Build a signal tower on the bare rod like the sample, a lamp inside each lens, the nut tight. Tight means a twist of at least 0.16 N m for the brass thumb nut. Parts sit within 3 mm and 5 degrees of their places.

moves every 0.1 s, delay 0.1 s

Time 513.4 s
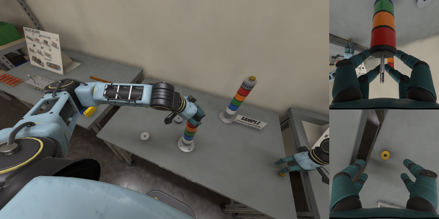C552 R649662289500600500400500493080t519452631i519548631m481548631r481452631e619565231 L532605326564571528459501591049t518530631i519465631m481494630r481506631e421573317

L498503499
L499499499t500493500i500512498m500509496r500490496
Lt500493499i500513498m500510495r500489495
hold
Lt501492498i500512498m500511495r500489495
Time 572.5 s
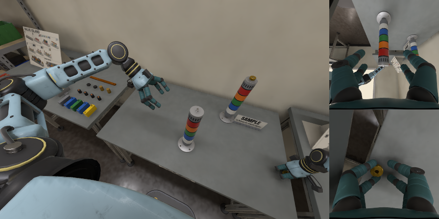C552 R649676284501600500400501493008t519483627i519508625m481508625r481492625e616574232 L493595339565572475537500593080t519548631i519452631m481452631r481548631e398563304

R498497499t500502501i500501503m500501503r500497503
R497497499t500500501i500503503m500502503r500494503
R496498499t500500501i500502502m500502502r500494503
R494499498t500498501i500504502m500504502r500493503
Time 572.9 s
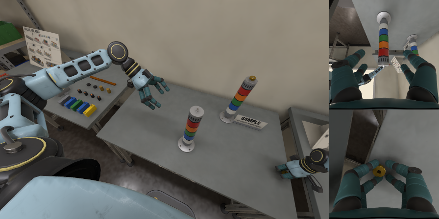C552 R648675284501600500400501493013t519482629i519511628m481511628r481488628e617573232 L493595339565572475537499593080t519548631i519452631m481452631r481548631e398563304

R492499498t500490502i500516503m500516503r500485503
R490499498t499490501i500516502m500516502r500486502e502494500
R489498499i500513501
R488499499t499497500r500493501
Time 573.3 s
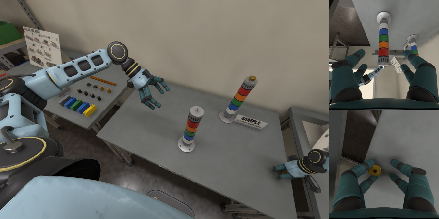C552 R646675284501600500400501493038t519471631i519525631m481526631r481475630e618572231 L493595339565572475537500593080t519548631i519452631m481452631r481548631e398563304

R488499499i500504500m500504500
R488499498
R489499498
R488498499r500498500
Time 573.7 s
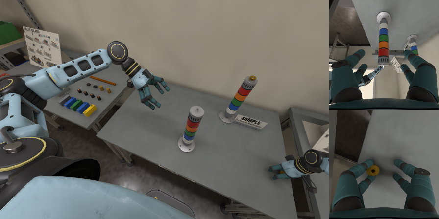C552 R642675284501600500400501493043t519470631i519529631m481529631r481472631e618570230 L493595339565572475537500593080t519548631i519452631m481452631r481548631e398563304

R489498499i500501500
R490499499r500498500
R491499499
R493500499
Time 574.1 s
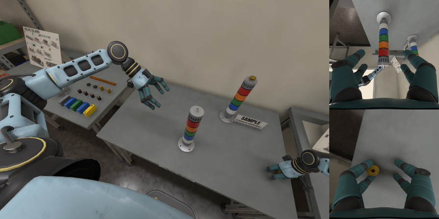C552 R639675284501600500400501493043t519470631i519530631m481529631r481471631e619569229 L493595339565572475537500593080t519548631i519452631m481452631r481548631e398563304

hold
hold
hold
R499499499
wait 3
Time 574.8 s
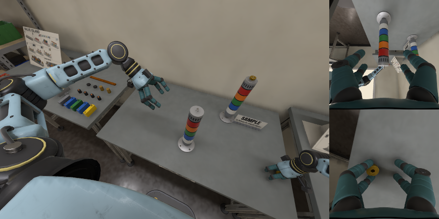C552 R638675284500600500400500493043t519470631i519530631m481529631r481471631e619569229 L493595339565572475537500593080t519548631i519452631m481452631r481548631e398563304

hold
hold
R499500499
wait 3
Rt500491500
Rt500477500
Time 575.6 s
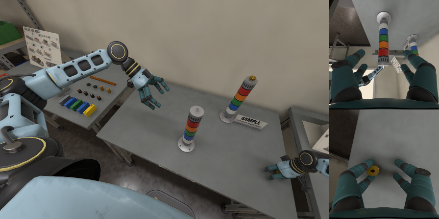C552 R638675284500600500400500493045t519468631i519530631m481529631r481471631e619569229 L493595339565572475537500593080t519548631i519452631m481452631r481548631e398563304

Rt500473498
Rt500474495
Rt500482496
Rt500496500
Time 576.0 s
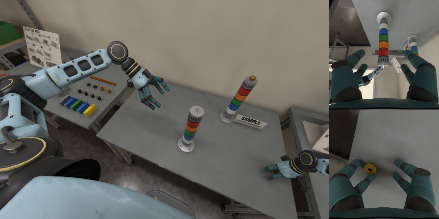C552 R638675284500600500400501493074t519439629i519530631m481529631r481470631e619569229 L493595339565572475537500593080t519548631i519452631m481452631r481548631e398563304

Rt500505503
Rt500507503
Rt500505502
hold
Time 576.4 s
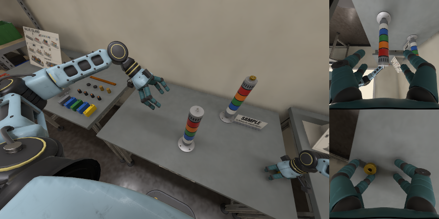C552 R638675284500600500400501493071t519442631i519530631m481529631r481470631e619569229 L493595339565572475537500593080t519548631i519452631m481452631r481548631e398563304

hold
R500499500
R500499501
R501499504
R502500506
R504500507
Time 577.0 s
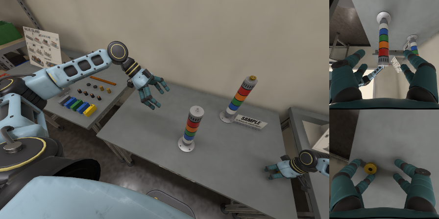C552 R638675284500600500400500493071t519442631i519530631m481529631r481470631e619569230 L493595339565572475537499593080t519548631i519452631m481452631r481548631e398563304

R506500507
R509499505t499500500
R510499503
R511500501
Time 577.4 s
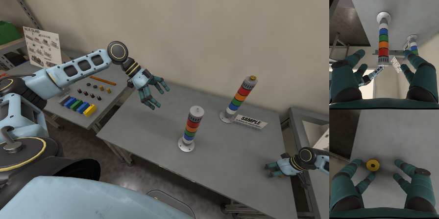C552 R640675287500600500400500493071t519442631i519530631m481529631r481470631e617571232 L493595339565572475537499593080t519548631i519452631m481452631r481548631e398563304

R510500501
R510500502
R509499502
R507499501
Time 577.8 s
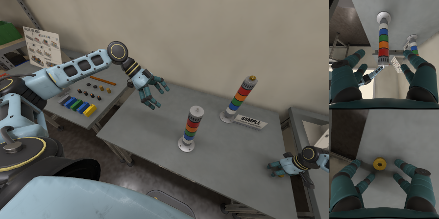C552 R644675288500600500400500493071t518442631i519530631m481529631r481470631e616573234 L493595339565572475537499593080t519548631i519452631m481452631r481548631e398563304

R505499500
hold
hold
hold
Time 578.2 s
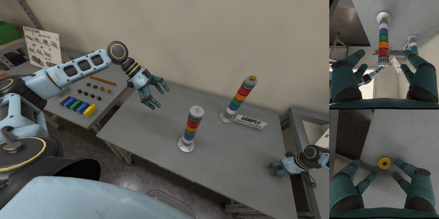C552 R646675288500600500400500493071t518442631i519530631m481529631r481470631e616574235 L493595339565572475537499593080t519548631i519452631m481452631r481548631e398563304

Rt500506500i500501500m500502500r500499500
Rt500512500
Rt500511500
Rt500511499r500499500
Rt500511499
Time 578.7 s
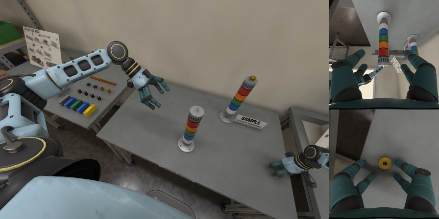C552 R646675288500600500400500493060t518454631i519530631m481531631r481470631e616574235 L493595339565572475537499593080t519548631i519452631m481452631r481548631e398563304

Rt500512500
Rt500503501i500497500m500496500r500504500
Rt500509500i500484497m500484497r500516497
Rt500503500i500497500m500497500r500503500
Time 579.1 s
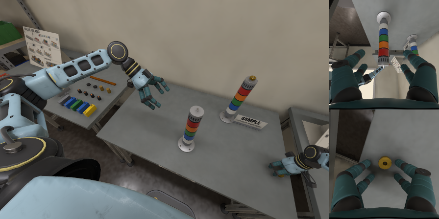C552 R646675288500600500400501493049t518464631i519529631m481529631r481471631e616574235 L493595339565572475537500593080t519548631i519452631m481452631r481548631e398563304

Rt500512498i500489497m500489497r500511497
Rt500509500i500493501m500494501r500507501
R499500499t500512500i500492501m500492501r500508501
Rt500510501i500499502m500500502r500501502
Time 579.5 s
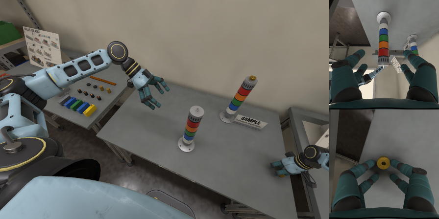C552 R646675288500600500400501493028t518474630i519519629m481519629r481481629e616574235 L493595339565572475537500593080t519548631i519452631m481452631r481548631e398563304

Rt500498500i500504501m500498501r500502501
Rt500501499i500495498m500498499r500503499
Rt500506498i500485495m500490497r500511496
Rt500514496i500479492m500483493r500517492
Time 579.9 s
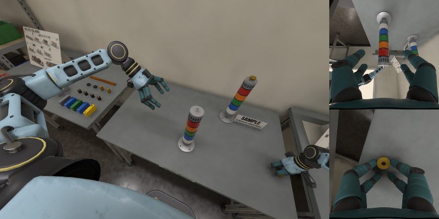C552 R645676288500600500400501493024t518478631i519518631m481515630r481486631e616574235 L493595339565572475537500593080t519548631i519452631m481452631r481548631e398563304

Rt500514495i500481492m500484493r500516492
Rt500514495i500481492m500489495r500511495
Rr500508496
hold
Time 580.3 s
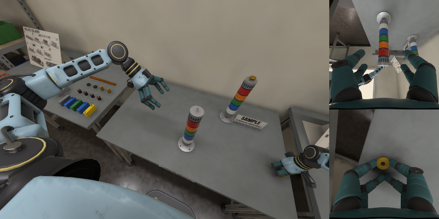C552 R645676288500600500400500493021t518479630i519517630m481507627r481495627e616574235 L493595339565572475537500593080t519548631i519452631m481452631r481548631e398563304

R500496499
R499491499
R499483500
R497476500
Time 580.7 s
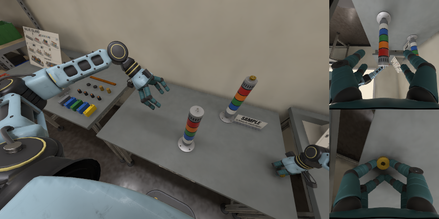C552 R645674288501600500400501493021t518479630i519517631m481507627r481495627e616572234 L493595339565572475537500593080t519548631i519452631m481452631r481548631e398563304

R490468502500496500500e509476491
R481463504500491500500
R472462507500486500500
R467464508500483501500
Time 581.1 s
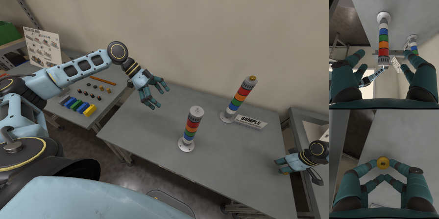C552 R641663290501600501401501485021t518479630i519517631m481507627r481495627e620564229 L493595339565572475537500593080t519548631i519452631m481452631r481548631e398563304

R464466509500481501500
R463467510500480501500
R463468510499480500500
R463469510499480500500e500484502 Le501500501
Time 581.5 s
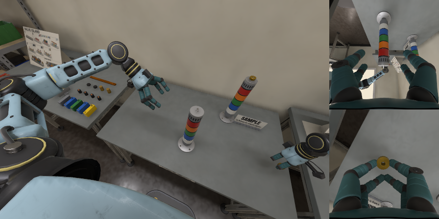C552 R630653293501600501406501467021t518479630i519517631m481507627r481495627e621559227 L493595339565572475537500593080t519548631i519452631m481452631r481548631e398563304

R463469510499480500500
R463468510500480501500
R463468510500480501500
R463468509500480501500
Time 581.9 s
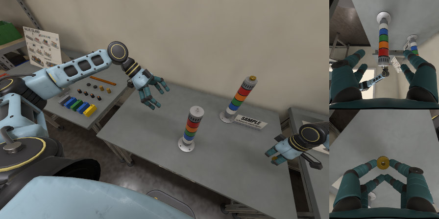C552 R618643296501600501416501446021t518479630i519517631m481507627r481495627e621554227 L493595339565572475537500593080t519548631i519452631m481452631r481548631e398563304

R464468508500480501500
R464467508499480501500
R463466509499480500500e496485511
R462467510499480500500e494484515
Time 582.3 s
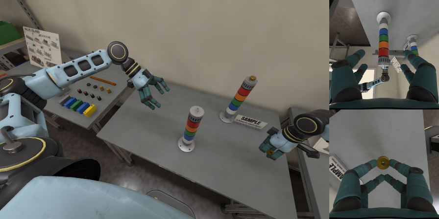C552 R605631299500600501432501426021t518479630i519517631m481507627r481495627e621549229 L493595339565572475537500593080t519548631i519452631m481452631r481548631e398563304

R463467510500480500500
R463467510500480501500
R463467510500480501500
R463467510500480501500
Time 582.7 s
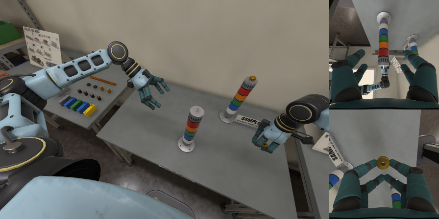C552 R594621303500600501448501414021t518480630i519517631m481507627r481495627e619545232 L493595339565572475537500593080t519548631i519452631m481452631r481548631e398563304

R463467510500481500500
R463467511500481500500e488485521
R463468510500481500500e486484521
R464468510500480500500
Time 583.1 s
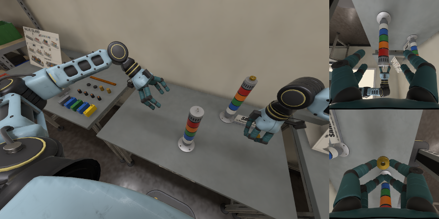C552 R580609307500600501471501404021t518480630i519517631m481507627r481495627e615540240 L493595339565572475537499593080t519548631i519452631m481452631r481548631e398563304

R464469510500480501500
R465468510500480501500
R464468509500480501500
R464467508500480500500
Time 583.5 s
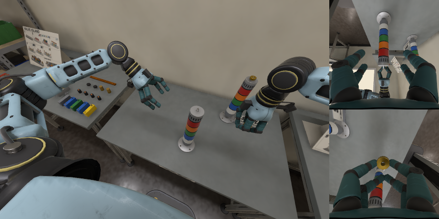C552 R568598311500600501494501400021t518480630i519517631m481507627r481495627e610535246 L493595339565572475537500593080t519548631i519452631m481452631r481548631e398563304

R463468508500480500500e479486521
R462470509500481500500e477486522
R459476510500481500500e475489523
R457483510500483501500e473493525
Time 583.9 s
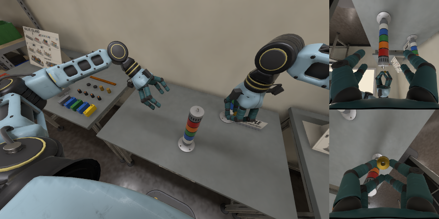C552 R556589314500600500517500401021t518480630i519517631m481507627r481495627e603531253 L493595339565572475537499593080t519548631i519452631m481452631r481548631e398563304

R455490511500488501500e470496526
R454496512e468497526
R453499513
R453500513
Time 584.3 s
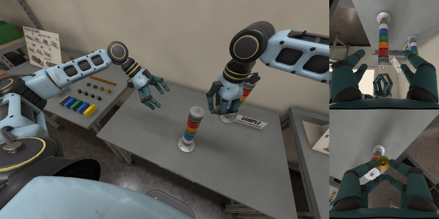C552 R542586318500600499527500404021t518480630i519517631m481507627r481495627e595530259 L493595339565572475537500593080t519548631i519452631m481452631r481548631e399563304

R458503511501500500500
R466506508
R480508504
R491509501
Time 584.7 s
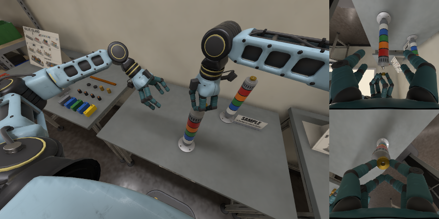C552 R528588322500600500527499404021t518480630i519517631m481507627r481495627e583531267 L493596339565571475537500593080t519548631i519452631m481452631r481548631e399563304

hold
hold
hold
hold
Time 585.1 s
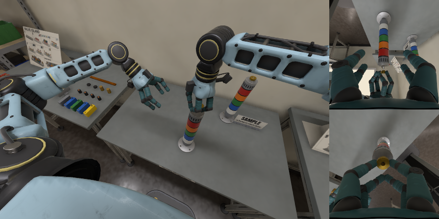C552 R527590322500600500527500404021t518480630i519517631m481507627r481495627e582532268 L493596339565572475537499593080t519548631i519452631m481452631r481548631e399563304

hold
hold
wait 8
R500501499
hold
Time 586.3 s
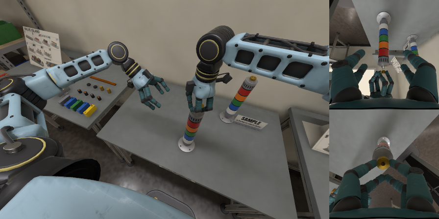C552 R528590322500600500527500404021t518480630i519517631m481507627r481495627e582532268 L493596339565571475537500593080t519548631i519452631m481452631r481548631e399563304

R499502499
R499502499
R499502499
R499502499
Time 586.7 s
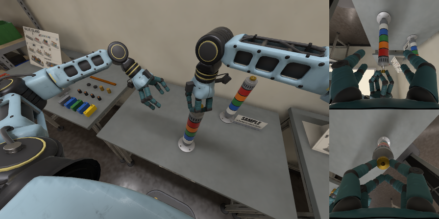C552 R527591322500600500527500404021t518480630i519517631m481507627r481495627e582533268 L493596339565571475537500593080t519548631i519452631m481452631r481548631e399563304

Re498498500
hold
R500499498
hold
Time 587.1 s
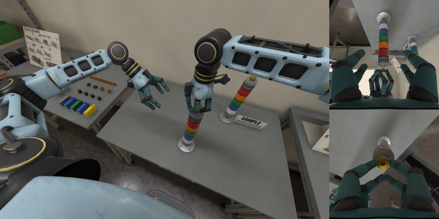C552 R527591322500600500527500404021t518480630i519517631m481507627r481495627e582532268 L493596339565571475537500593080t519548631i519452631m481452631r481548631e399563304

hold
hold
hold
hold
R501499498
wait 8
R501500498
hold
hold
R501501498
hold
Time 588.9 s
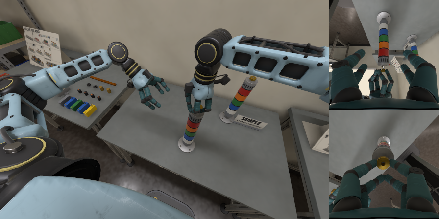C552 R527592322500600500527500404021t518480630i519517631m481507627r481495627e582532268 L493596339565571475537500593080t519548631i519452631m481452631r481548631e399563304

R501501499
hold
R501501499t500512496i500480491
hold
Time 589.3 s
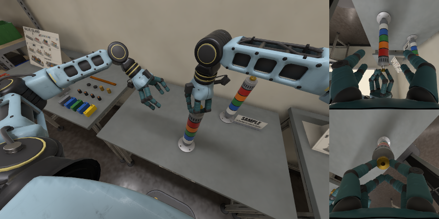C552 R527592322500600500527500404021t518480630i519517631m481507627r481495627e582532268 L493596339565571475537500593080t519548631i519452631m481452631r481548631e399563304

hold
R500501498
hold
R501501498
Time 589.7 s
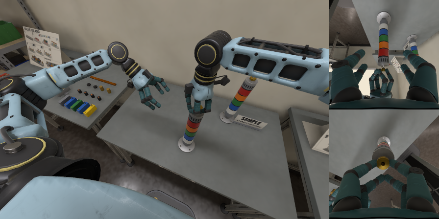C552 R527593322500600500527500404021t518480630i519517631m481507627r481495627e582532268 L493596339565571475537500593080t519548631i519452631m481452631r481548631e399563304

R501501498
hold
R501501499
R501501499
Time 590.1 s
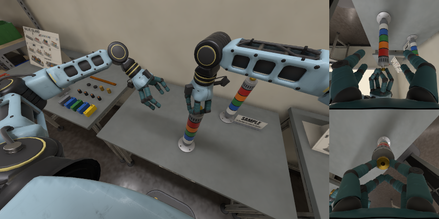C552 R527593322500600500527500404021t518480630i519517631m481507627r481495627e582533268 L493596339565571475537500593080t519548631i519452631m481452631r481548631e399563304

R501501498
hold
hold
hold
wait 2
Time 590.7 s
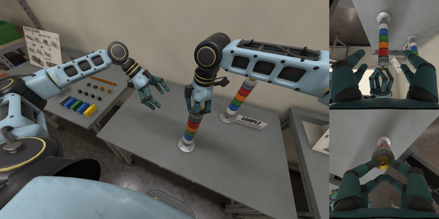C552 R527594322500600500527500404021t518479630i519517630m481507627r481495627e582533268 L493596339565571475537500593080t519548631i519452631m481452631r481548631e399563304

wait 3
R500500498
hold
R500501499
hold
hold
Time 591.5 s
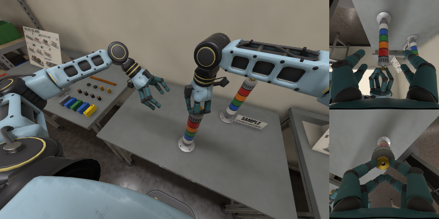C552 R527594322500600500527500404021t518479630i519517630m481507627r481495627e582533268 L493596339565571475537500593080t519548631i519452631m481452631r481548631e399563304

hold
R501500498
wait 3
R501501499
hold
R501502499
R501499499
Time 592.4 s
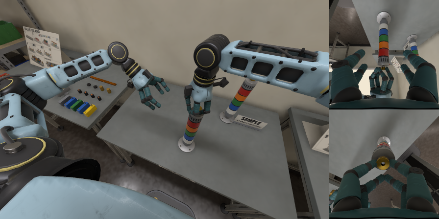C552 R527594322500600500527500404021t518479630i519516630m481507627r481495627e582533269 L493596339565571475537499593080t519548631i519452631m481452631r481548631e399563304

hold
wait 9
R500500499500502500500
R500500500500504500500
R500500501500509500500
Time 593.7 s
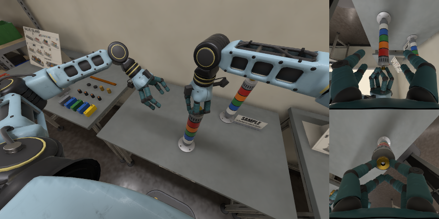C551 R528590325500600500524500403021t518480630i519517630m481507627r481495627e582529271 L494592342565571474538499593080t519548631i519452631m481452631r481548631e400559308

R500500501501514500500
R500501502501519500500
R500501502501522500500
R500501503500524500500
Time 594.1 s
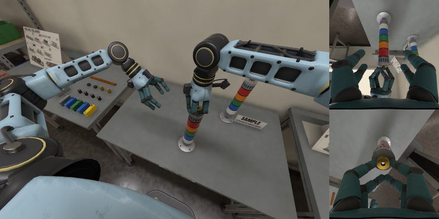C551 R528590326500600501506501400021t518480630i519517630m481507627r481495627e581529271 L494592342565571474538499593080t519548631i519452631m481452631r481548631e400559308

R501500503500524500500e495497501
R501501503500524500500e495496501
R501500503500525501500e496496500
R502500503500525501500
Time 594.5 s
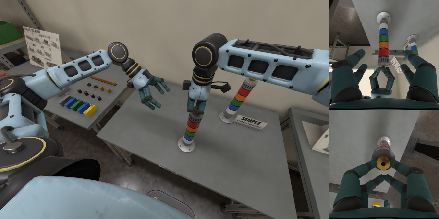C551 R527590327500600500478500403020t518480630i519517630m481507627r481495627e580528271 L494592342565571474538499593080t519548631i519452631m481452631r481548631e400559308

R502501502500525500500i499479491
R502501502500524500500
R503501503501524500500
R503500502501524500500
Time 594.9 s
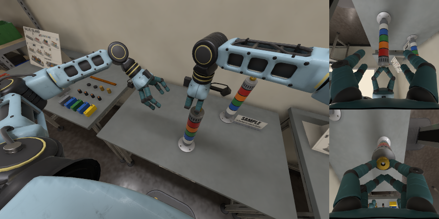C551 R528590328500600500451500413020t518480630i519517630m481507627r481495627e579527271 L494592342565571474538499593080t519548631i519452631m481452631r481548631e400559308

R503500502500525500500e496497500
R503500502500525500500e495496500
R503500502500525500500i499479491
R503500502501525500500i499479491
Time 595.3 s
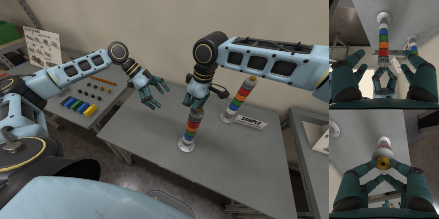C551 R529590329500600500428500430020t518480630i519517630m481507627r481495627e578526271 L494592342565571474538500593080t519548631i519452631m481452631r481548631e400559308

R504500502501524500500i499479491
R504500501500524500500i499479491
R504500501500524500500i499479491
R505500501500525500500i499479491e498496500
